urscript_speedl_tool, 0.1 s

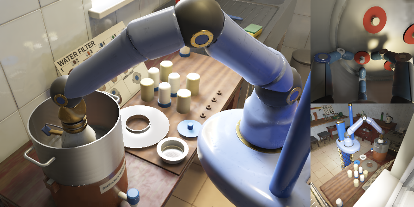R -199 644 536, 1 100 -4, 72 2 70, 43, tips 0 -30 132, 26 15 132, -26 15 133. Base. Camera 805, -1 62 79, 100 1 0

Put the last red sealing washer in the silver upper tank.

speedl(in_tool([0.004, -0.003, -0.025, 0.00, 0.00, 0.00]), a=5)
rq_move(175)
set_thumb([0.000, 0.000, 0.000])
set_index([0.000, 0.000, 0.000])
set_middle([0.000, 0.000, 0.000])
set_base([0.000, 0.000, 0.00])
